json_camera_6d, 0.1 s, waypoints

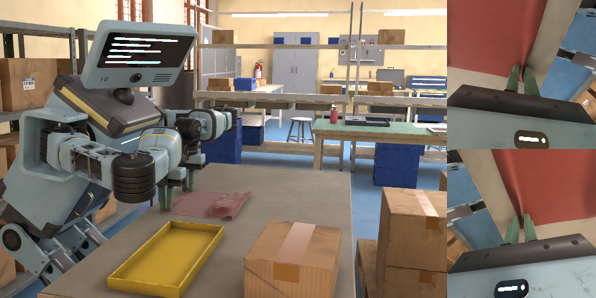R -172 173 1375, -2 98 20, 96 7 -26, 12. L -122 134 1574, -1 98 20, -96 -6 26, 12. Base. Camera 449, 1 -98 -19
{"right": {"position": [-0.172, 0.173, 1.375], "rotation": [0.264, -0.190, 0.946, 0.964, 0.069, -0.256], "gripper": 0.012}, "left": {"position": [-0.122, 0.134, 1.574], "rotation": [-0.269, 0.186, -0.945, -0.963, -0.063, 0.261], "gripper": 0.012}, "base": [0.000, 0.000, 0.000]}

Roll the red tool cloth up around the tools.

{"right": {"position": [-0.168, 0.175, 1.374], "rotation": [0.264, -0.181, 0.947, 0.964, 0.059, -0.258], "gripper": 0.009}, "left": {"position": [-0.119, 0.136, 1.574], "rotation": [-0.272, 0.179, -0.945, -0.962, -0.065, 0.265], "gripper": 0.009}, "base": [0.000, 0.000, 0.000]}
